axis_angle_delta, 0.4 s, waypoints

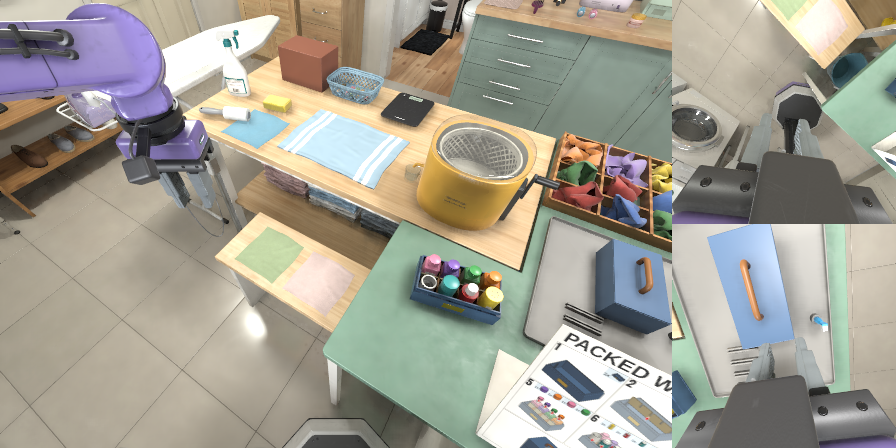R 385 -739 187, 18 -10 -98, -51 -86 0, 28. L 451 220 392, 0 0 -100, 0 -100 0, 31. Base. Head 0 52. Camera 125 0 740, 62 0 -79, 0 -100 0

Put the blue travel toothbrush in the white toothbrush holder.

right position: -2.5 -6.0 -3.5; rotation: -0.52 -0.72 -0.46 0.9
left position: 0.1 0.0 0.1; rotation: 0.09 -0.13 0.99 0.3
base: 0.0 0.0 0.0
head: 0.1 0.0
